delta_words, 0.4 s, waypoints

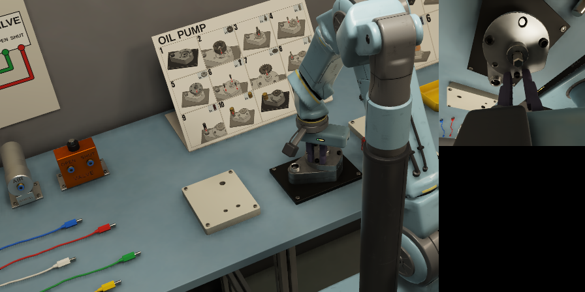R 103 900 1080, 0 100 0, 91 0 -41, 16. Camera 972, -7 61 79, 99 12 0

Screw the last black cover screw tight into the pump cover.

R near 8 ccw 52
